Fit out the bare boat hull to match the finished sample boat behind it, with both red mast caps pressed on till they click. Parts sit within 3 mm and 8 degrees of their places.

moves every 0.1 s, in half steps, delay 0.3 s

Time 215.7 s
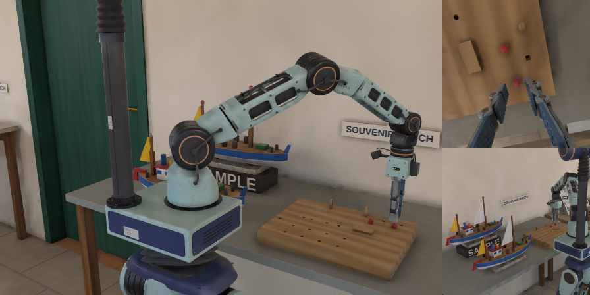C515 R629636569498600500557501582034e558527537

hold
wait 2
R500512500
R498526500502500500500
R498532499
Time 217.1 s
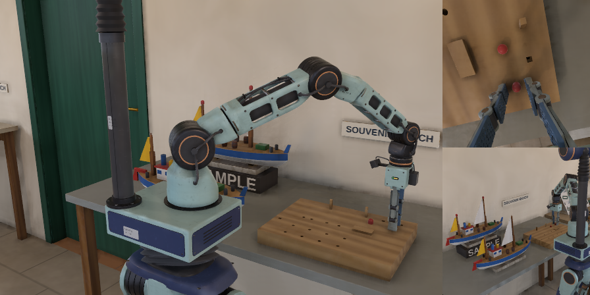C515 R629642569499600501557500582031e559529537

hold
hold
hold
hold
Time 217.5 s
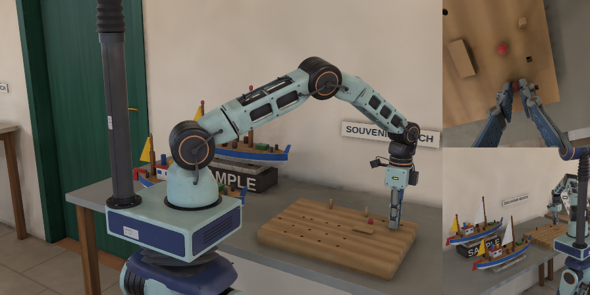C515 R629642569499600501557500582015e559529537

R495484505
R486466512
R464454528500502500500
R439454544500504500500
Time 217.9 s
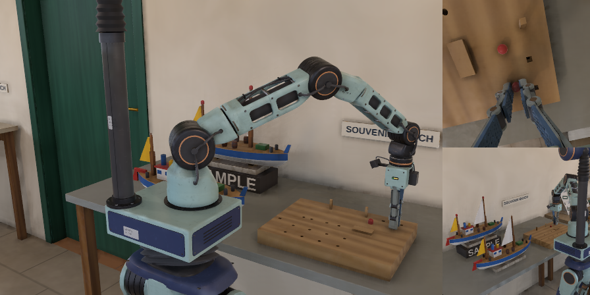C515 R628641569499600501557500582015e559528537

R423456554498506500500
R418460558498508500500
R413464557500508502500
R410468554500508502500
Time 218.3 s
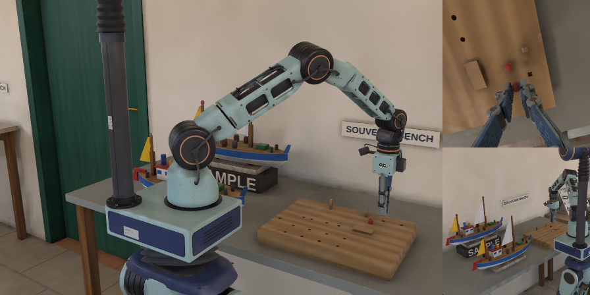C515 R617632578500600501559499580015e551516540

R406468554500508502500
R406468554499508502500
R406468554499508502500
R408470554500508502500
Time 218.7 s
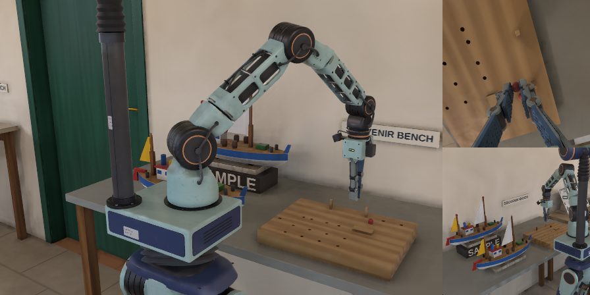C515 R597624590500600501564499577015e540505545

R406470554500508502500
R406470553500508502500
R406470551500508502500
R407470548499508502500
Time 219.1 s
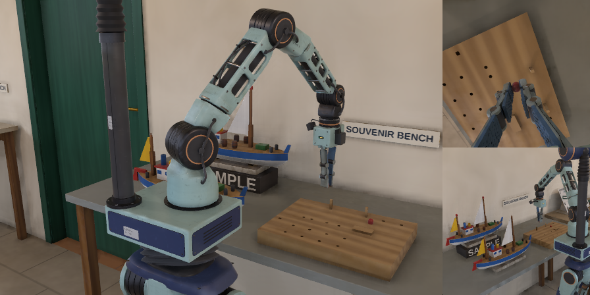C515 R577617602500600501569499572015e528497549

R405470549498508500500
R406472551500508500500
R405472549500508502500
R405472549500508502500
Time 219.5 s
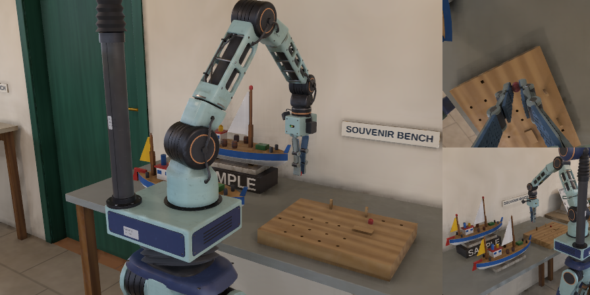C515 R557611613500600501573500568015e517491552

R404474551500508502500
R404472551500508500500
R405472547500508500500
R404474545500508502500
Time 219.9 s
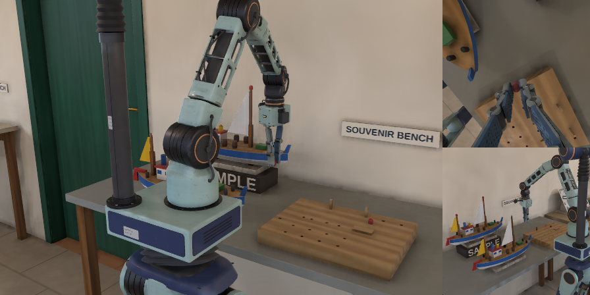C515 R536605624500600501577500563015e507488554

R402474545500508502500
R401474548500508502500
R402476545500506500500
R404476543500506500500
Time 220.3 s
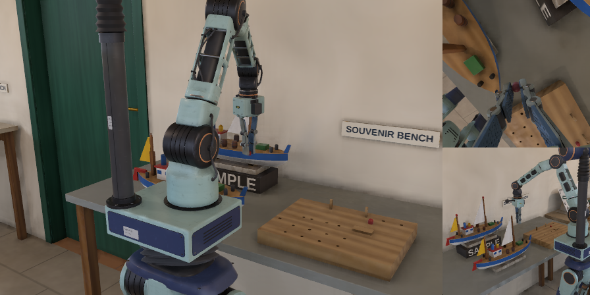C515 R515599634500600501581500558015e500488557

R402474545500508502500
R400474546500508502500
R402474543500508502500
R403474539500508500500
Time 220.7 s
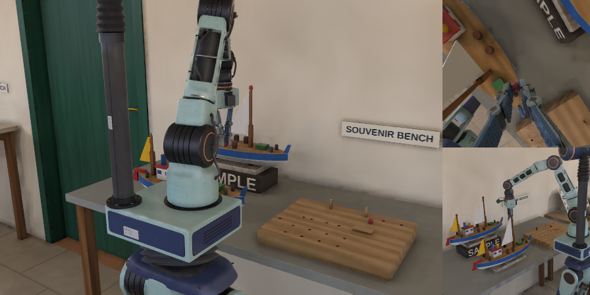C515 R494593643500600501584500554015e493489562

R401474539500508500500
R397474542502508501500
R399476540502508501500
R398476538500508500500
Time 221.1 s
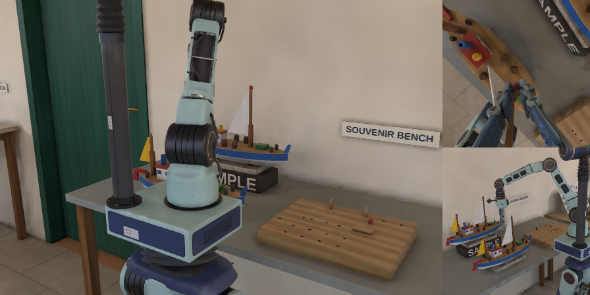C515 R472587652500600500587500549015e487492570

R398480536500506500500
R399484534500506502500
R404484530
R414490528
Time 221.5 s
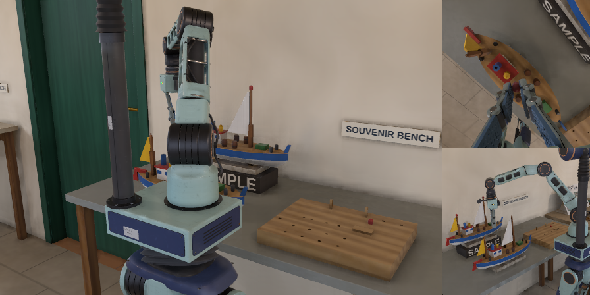C515 R450582661500600500590500544015e477498578

R437502520
R462512512
R484510504
R496506501
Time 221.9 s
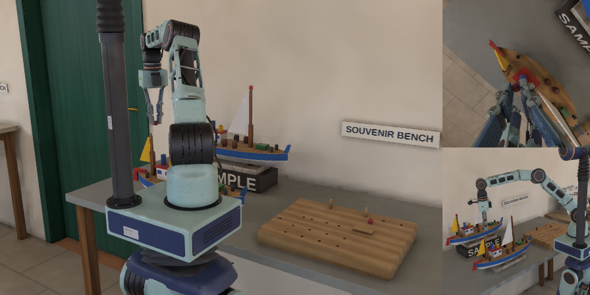C515 R432581667500600500591500542015e467507586

hold
R500502500
hold
hold
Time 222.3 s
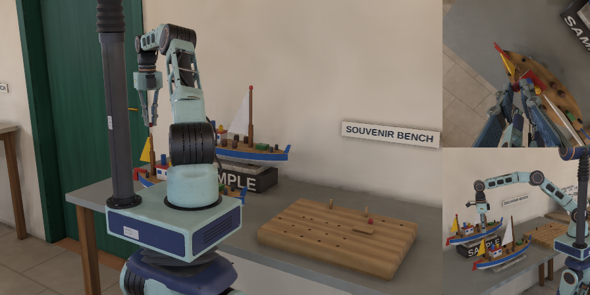C515 R430582667499600501591500542015e466508587

R500516500501500498500
R498530500
R498526500501500498500
R500516500502500500500
R500510500
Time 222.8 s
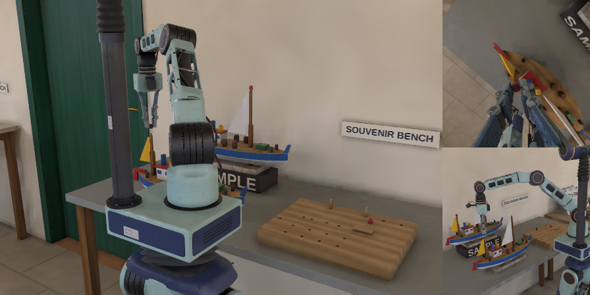C515 R430586667500600501591499542015e466508587

R500508500
R500508502
R500510500
R500514500
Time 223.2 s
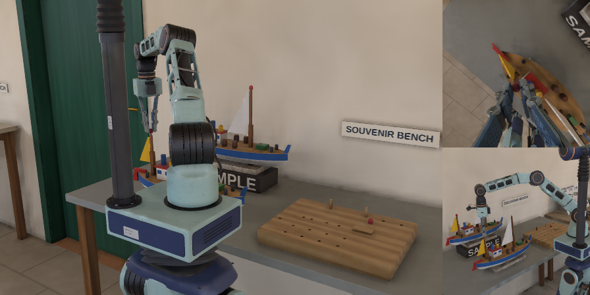C515 R429588667500600502591499542015e466508587

R500514500
R500510500
R500508500
R500500500
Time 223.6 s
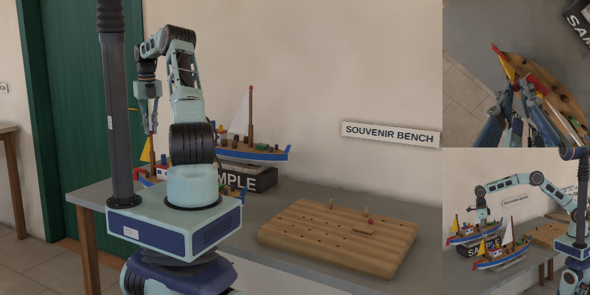C515 R429590667500600502591499542015e466508587

R500494500
R500490500
hold
hold
hold
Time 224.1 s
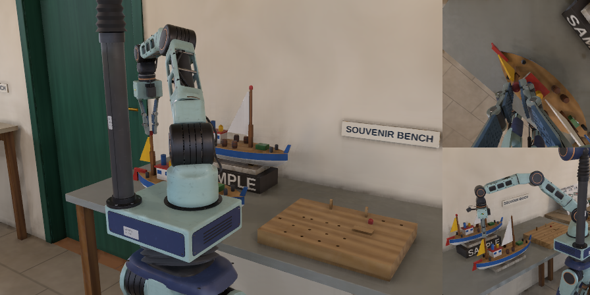C515 R430590667501600502591499542015e466508587

R504504499
R505510497500502500500
R503510497500514500500
R502506500500526500500
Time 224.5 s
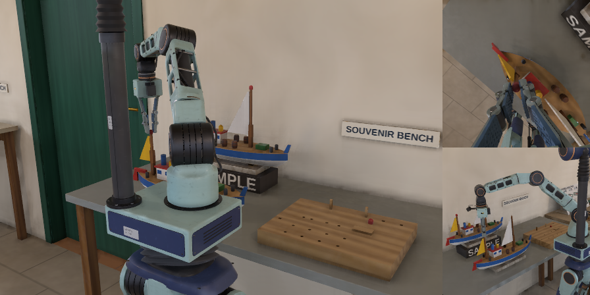C515 R430589667501600502591499542015e466508587

R500504500500520500500
R500504502500508500515
hold
hold
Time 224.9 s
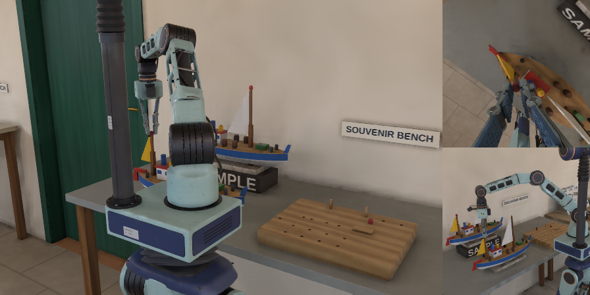C515 R430590667501600502595499530015e466507587

hold
hold
hold
R500482500
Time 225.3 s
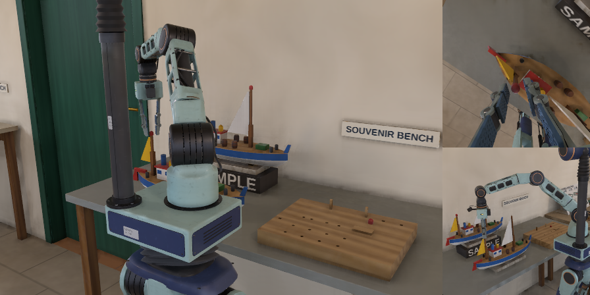C515 R430591667501600502595499530030e466508587

R504464499
R522456497
R546464495500498500500
R576478489500494500500
R598494479498492500500
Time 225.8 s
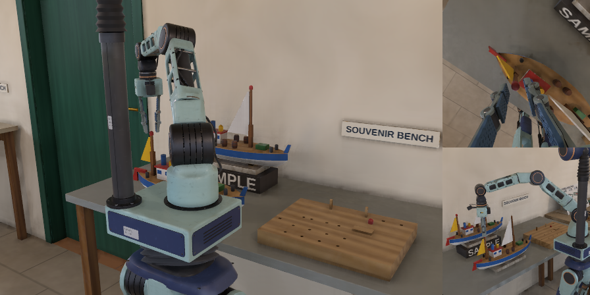C515 R431586667501600502595499530030e467506585

R606506471498490500500
R605514467500490500500
R603518466500490498500
R602518464500488498504
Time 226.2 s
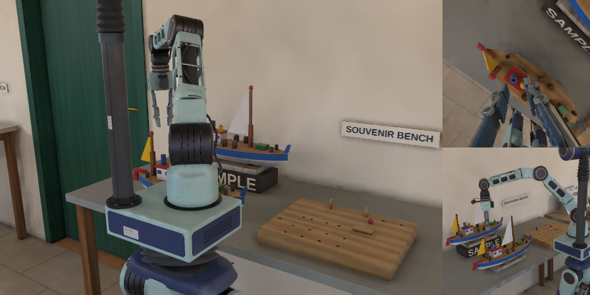C515 R449582663500600502594499534030e477499579

R598520465498488500500
R599522461498490500500
R597524459498490499497
R598524457500490498500
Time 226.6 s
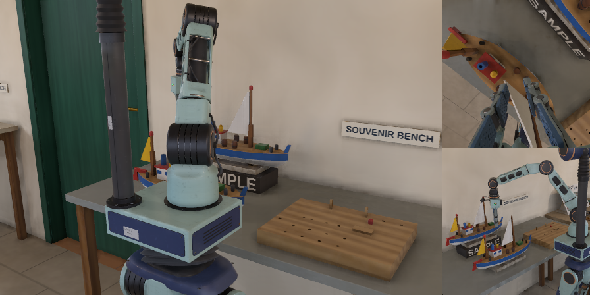C515 R471586656500600502591499542033e486492570

R598526455500490498500
R595526451500488500500
R595528451500488500500
R593528452498490500500
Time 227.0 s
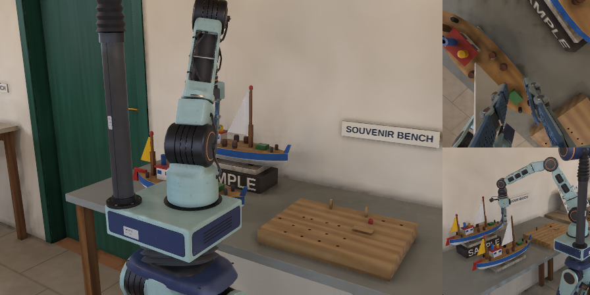C515 R492591647500600502587499549031e493489563

R594528454498490499500
R597530451500490498505
R594528449500490500500
R594528449500488500500
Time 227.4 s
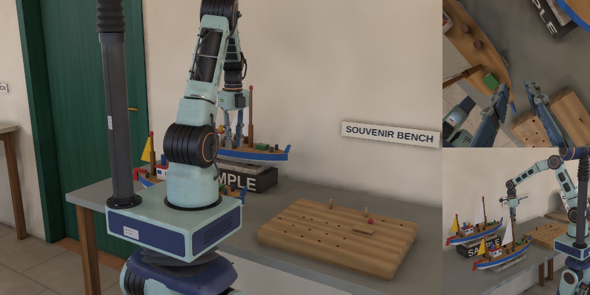C515 R513598636499600501583500556031e500488558

R594530449500488498496
R592530448500490498500
R590530446498490499500
R594532446498490500500
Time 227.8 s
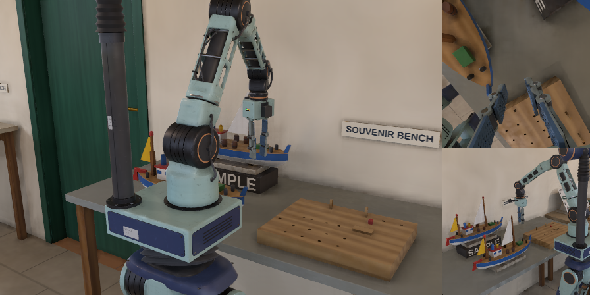C515 R533604625499600501577500563036e507488554

R592530448500490500500
R591530444500490498500
R590528446500488498500
R592530448500488500504
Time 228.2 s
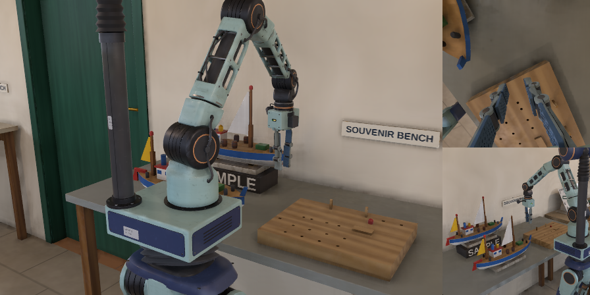C515 R553611614499600501572501569032e517491552

R594532447500490500500
R590532448500490498500
R590532446500488498497
R589532445501490498500
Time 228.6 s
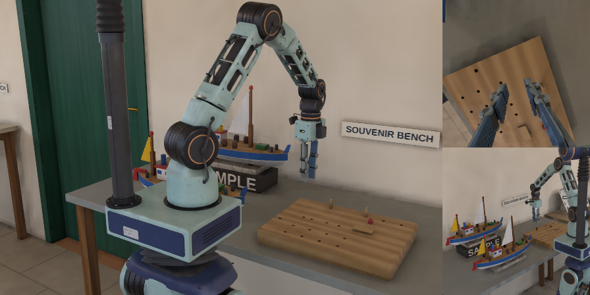C515 R573617602498600500566501575036e528497549

R591534444501490498500
R588532447500492498500
R586536449
R579536455500498500500
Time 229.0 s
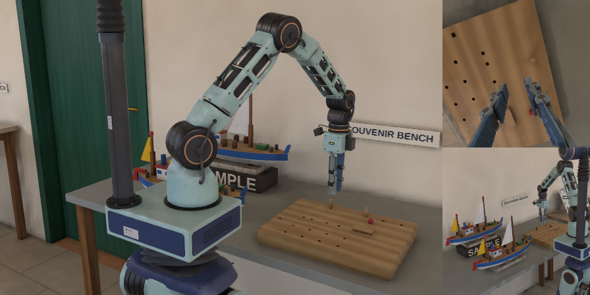C515 R593624590499600501560500580033e539504544

R560536466
R532530482
R513520493
R504508499
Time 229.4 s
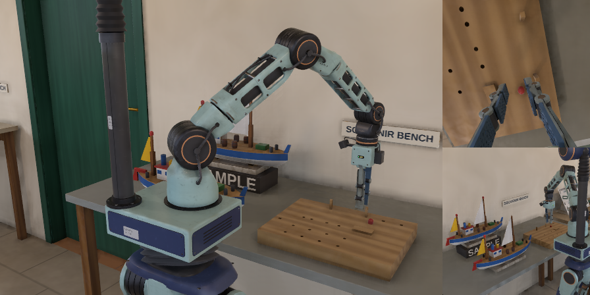C515 R611632580498600500557501582033e550515541

hold
R500502502
hold
hold
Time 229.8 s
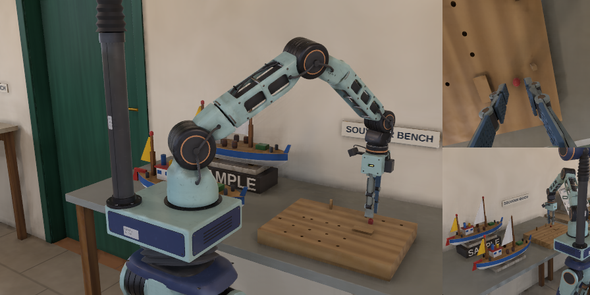C515 R613636578498600500557501582033e551517541

hold
R500512500
R500524500
R500532500
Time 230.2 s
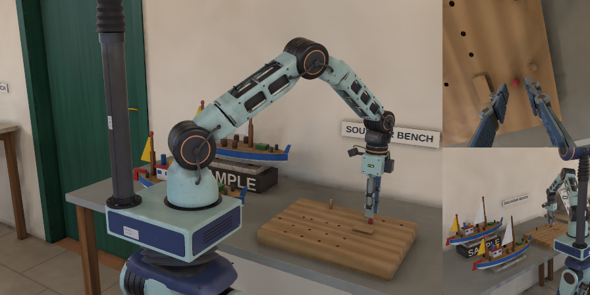C515 R613636578499600500557501582033e551517541

R500528500
R500518500
hold
hold
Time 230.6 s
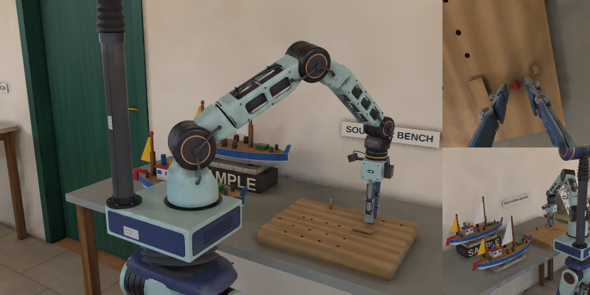C515 R613642578498600500557501582033e553520542

R500498500500500498474
hold
hold
hold
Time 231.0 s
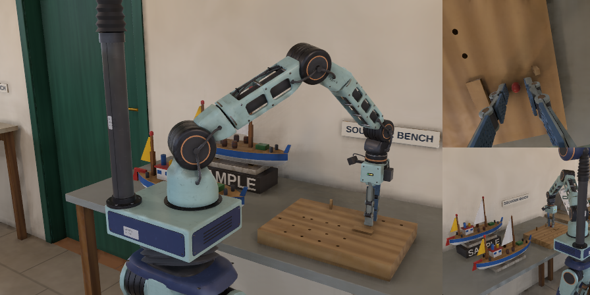C515 R614642578499600500557500582031e553520542

hold
hold
hold
hold
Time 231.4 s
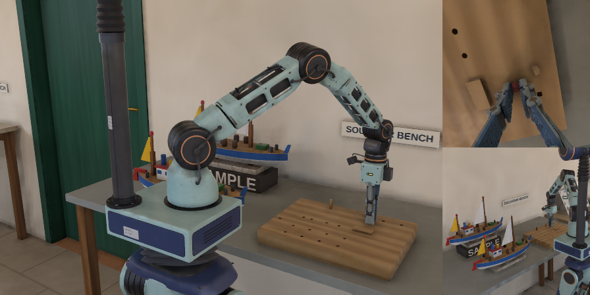C515 R614642578499600500557500582015e553520542

R493486504
R482468509
R459452517500504500500
R436446524500506502500
